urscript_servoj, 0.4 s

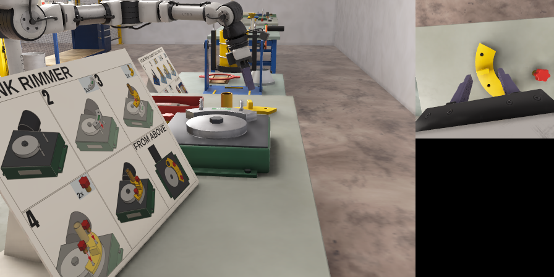R joints -56 92 91 80 -83 -75 144, 878 174 91, 29 5 -96, 18 -98 0, 57. Torso joints 663. Base. Camera 929 -1251 369, -12 94 -31, 99 13 -1
servoj([-0.9731, 1.6133, 1.5924, 1.3962, -1.4457, -1.3148, 2.5168])
rq_move(122)
set_torso([0.663])
set_base([0.000, 0.000, 0.0000])

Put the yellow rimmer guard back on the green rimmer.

servoj([-0.9764, 1.6088, 1.5905, 1.3776, -1.4398, -1.3125, 2.5291])
set_base([0.000, 0.000, 0.0001])
